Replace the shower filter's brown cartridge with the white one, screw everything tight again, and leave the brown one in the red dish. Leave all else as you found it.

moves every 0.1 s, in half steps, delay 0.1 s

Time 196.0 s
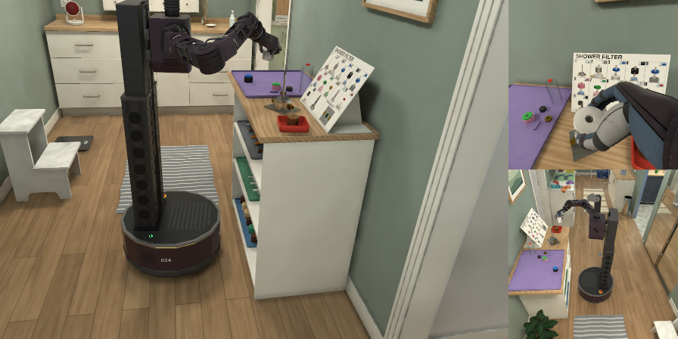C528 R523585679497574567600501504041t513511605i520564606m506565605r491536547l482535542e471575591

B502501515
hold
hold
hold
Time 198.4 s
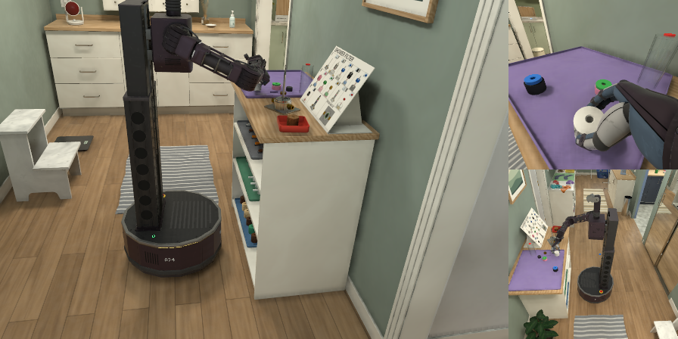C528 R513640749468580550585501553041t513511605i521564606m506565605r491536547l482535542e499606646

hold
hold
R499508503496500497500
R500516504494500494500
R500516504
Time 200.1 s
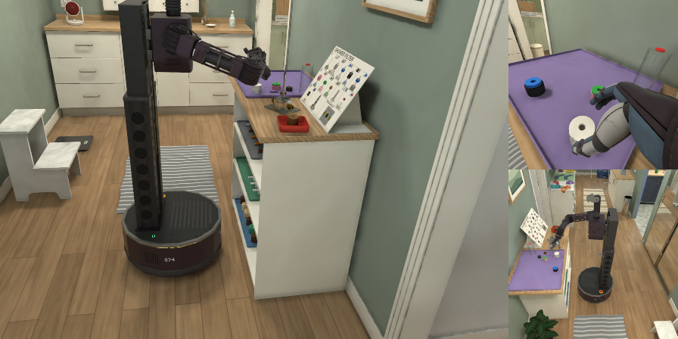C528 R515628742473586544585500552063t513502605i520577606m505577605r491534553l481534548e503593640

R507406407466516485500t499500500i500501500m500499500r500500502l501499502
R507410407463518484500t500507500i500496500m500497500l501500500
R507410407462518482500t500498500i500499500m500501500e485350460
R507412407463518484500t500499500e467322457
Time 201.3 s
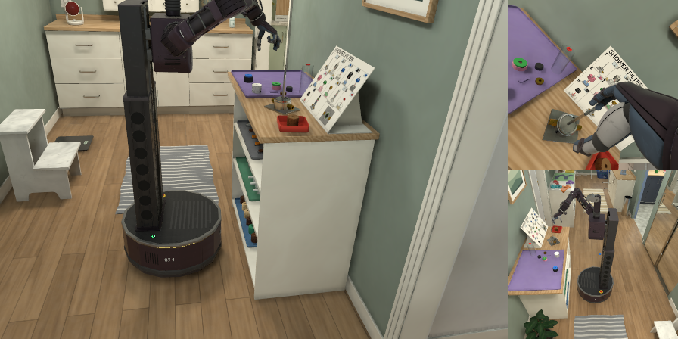C528 R521585691501600500596499529059t512503605i520575606m505575605r492534555l482533550e483534618

hold
hold
B500499498
B501498493
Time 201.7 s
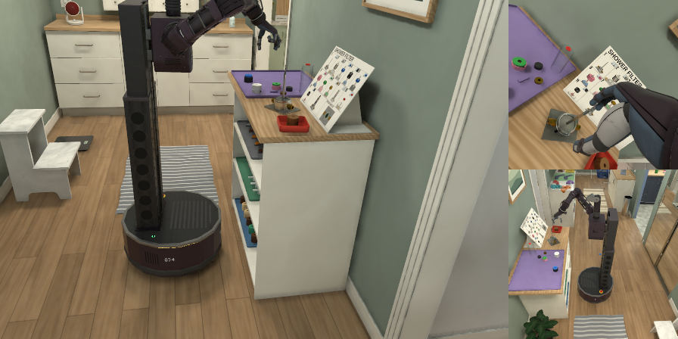C528 R522585691501600500596499529059t512503605i520575606m505575605r492534555l482533550e482534618

B503495486
B504493478
B505490470
B506487463
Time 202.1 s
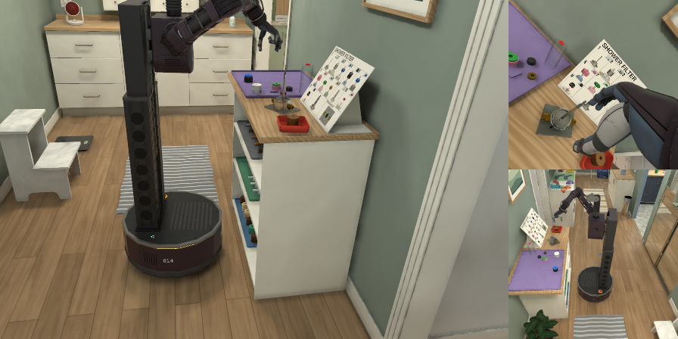C528 R523585681501600500597499523059t512503605i520575606m505575605r492534555l482533550e479534610

B507485456
B507483450
B508481443
B510479437
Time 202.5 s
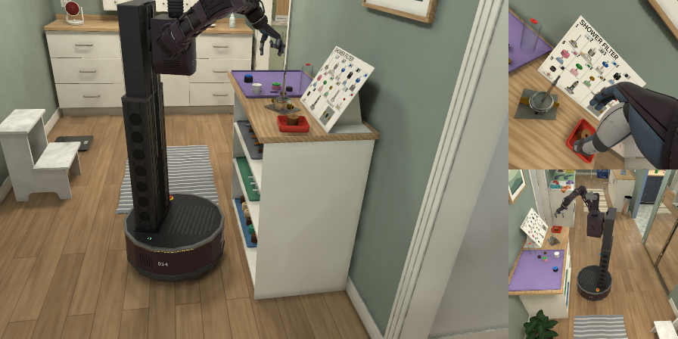C528 R524585657501600500600499508059t512503605i520575606m505575605r492534555l482533550e470534594

B511477432
B511475429
B511474425
B511473422
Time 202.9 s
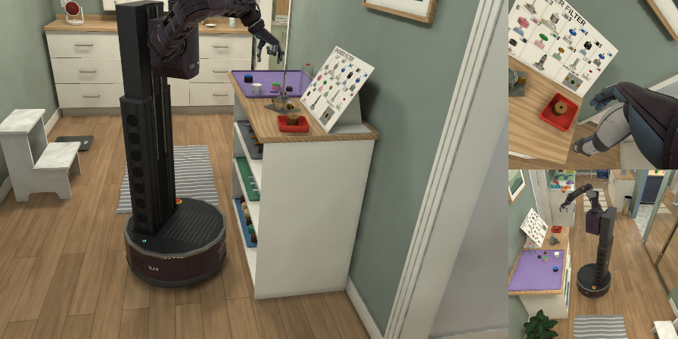C528 R518585623500600500599500486059t512503605i520575606m505575605r492534555l482533550e452534572

B511472420
B512471418
B512472417
B512472417
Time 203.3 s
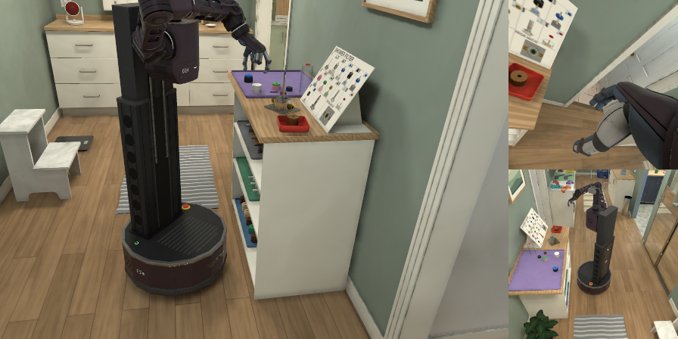C528 R503585586500600500593500462059t512503605i520575606m505575605r492534555l482533550e426534553

B512471417
B512472418
B511473421
B511474424
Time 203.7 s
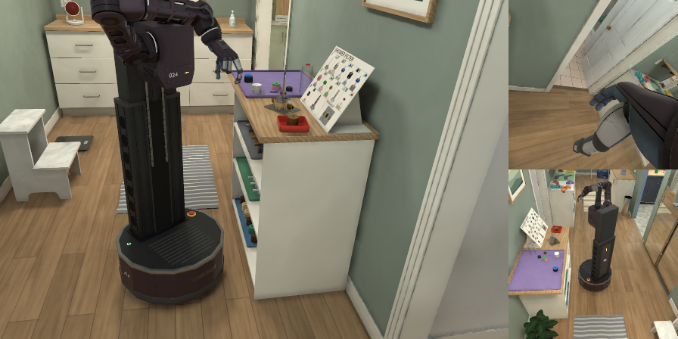C528 R479585553500600500580500441059t512503605i520575606m505575605r492534555l482533550e397534541

B511475427
B510476431
B509478435
B509480440
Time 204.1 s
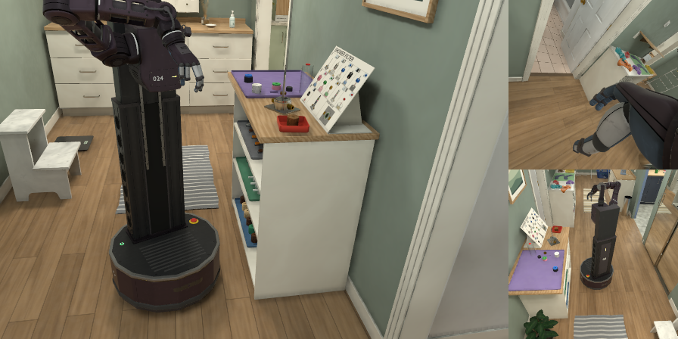C528 R453585532500600500566500425059t512503605i520575606m505575605r492534555l482533550e370534537

B508482447
B507484454
B507486459
B506489466
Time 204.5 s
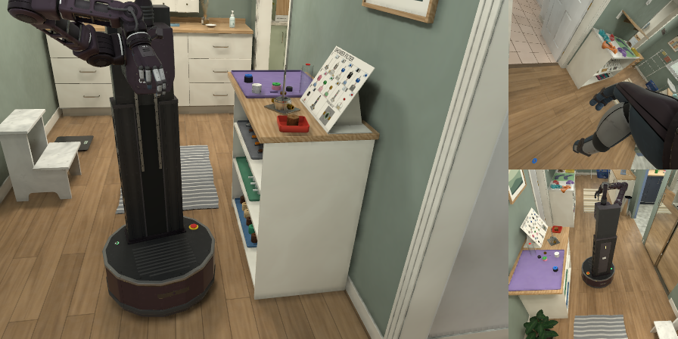C528 R432585520500600499554499416059t512503605i520575606m505575605r492534555l482533550e351534537

B504491474
B503493481
B502496489
hold
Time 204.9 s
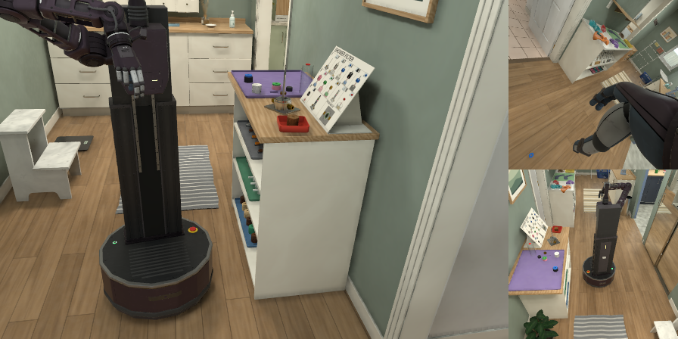C528 R423585516500600499549499413059t512503605i520575606m505575605r492534555l482533550e343534538

hold
hold
R501502502
R498508501e497510499
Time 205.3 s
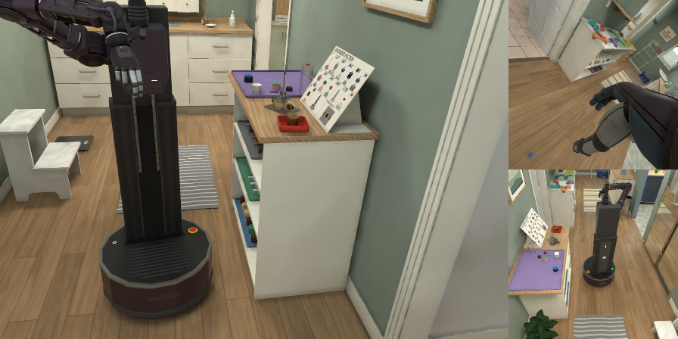C528 R423585516500600499549499413059t512503605i520575606m505575605r492534555l482533550e343534538

R501518502e498520501
R501526502e498528501
R504532503e498534501
R501540502e500542500
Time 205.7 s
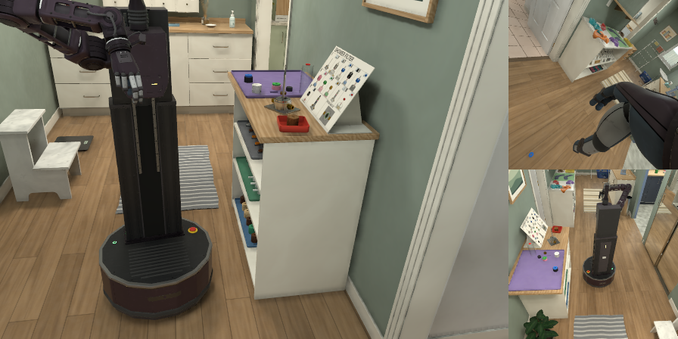C528 R423590516500600499549499413059t512503605i520575606m505575605r492534555l482533550e343539538

R501550502e499548498
R501556502e500550496
R503548501e499544498
R504544503e500544500
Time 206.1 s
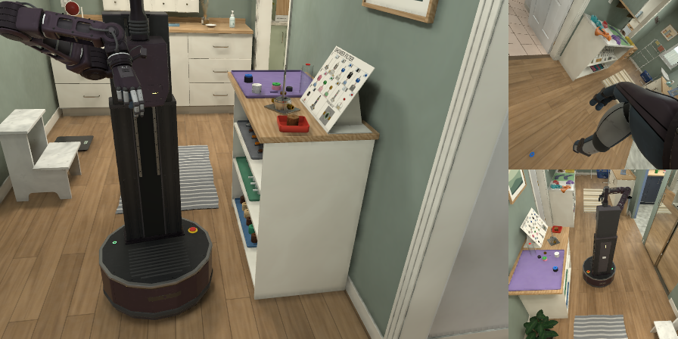C528 R423600516500600499549500413059t512503605i520575606m505575605r492534555l482533550e343548537

R502542503e498544501
R501544502e498546501
R501544502e498546501
R501546502e498548501
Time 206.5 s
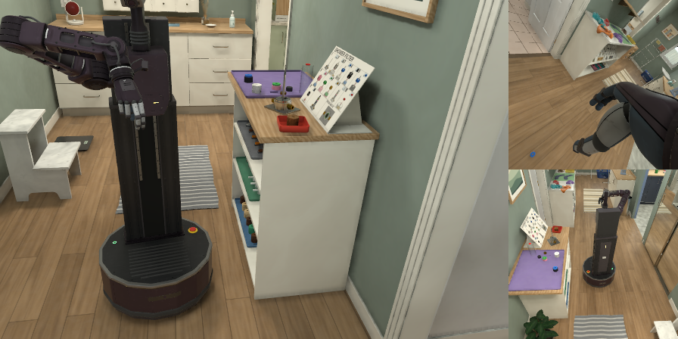C528 R423609516500600499549499413059t512503605i520575606m505575605r492534555l482533550e343557537

R501546502e500548500
R503544501e500546500
R503546501e500546500
R502544503e498546501
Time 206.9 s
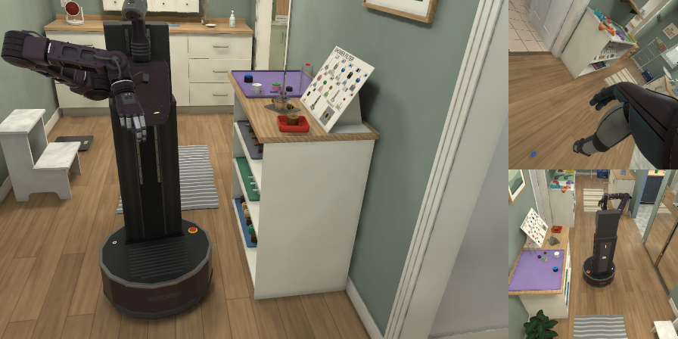C528 R423619516500600499549499413059t512503605i520575606m505575605r492534555l482533550e343566537

R501546502e498548501
R501546502e498548501
R501548502e499548498
R501544502e500544500
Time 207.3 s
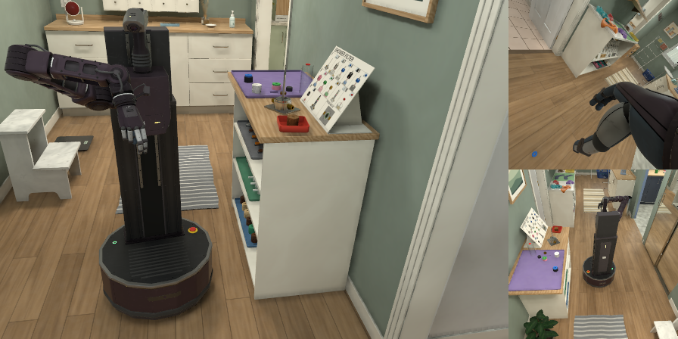C528 R423628516500600499549499413059t512503605i520575606m505575605r492534555l482533550e343576537

R501542502e500544500
R501542502e498544501
R501544502e500546500
R503544501e500546500
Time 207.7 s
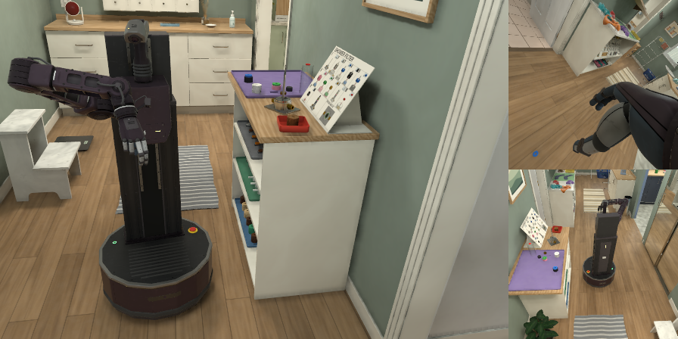C528 R423637516500600499549499413059t512503605i520575606m505575605r492534555l482533550e343585537

R503544501e500546500
R502544503e500546500
R501544502e498546501
R501544502e498546501
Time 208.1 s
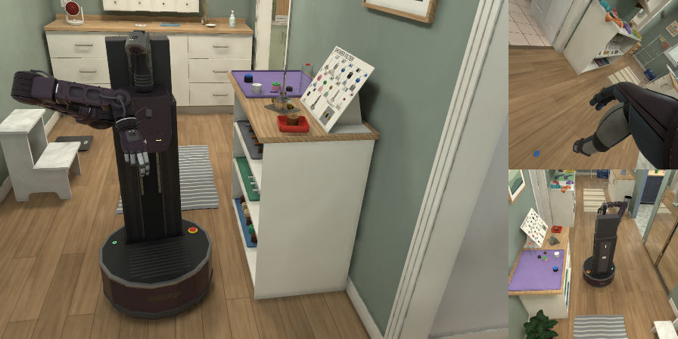C528 R423646516500600499549499413059t512503605i520575606m505575605r492534555l482533550e343594537

R501546502e498546501
R501544502e500546500
R501546502e500546500
R501544502e500546500
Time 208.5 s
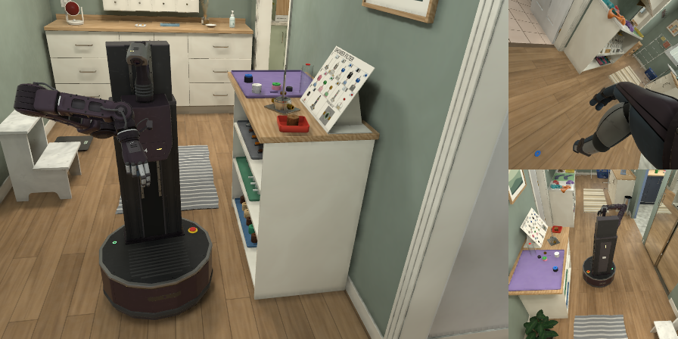C528 R423655516500600499549499413059t512503605i520575606m505575605r492534555l482533550e343603538

R501538502e499542503
R503528501e499538503
R503520501e499528503
R501512502
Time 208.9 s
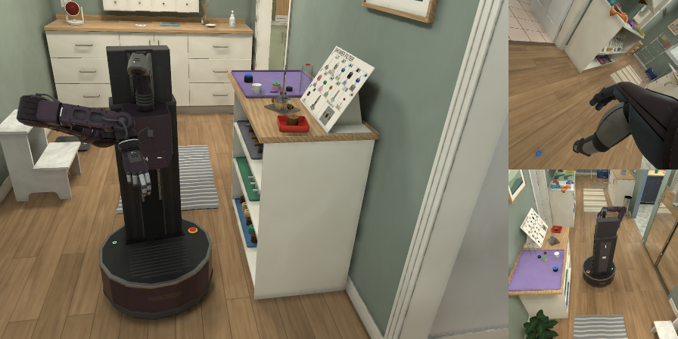C528 R423661516500600499549499413059t512503605i520575606m505575605r492534555l482533550e343611538

hold
hold
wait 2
R501502502
R501506502e500508500
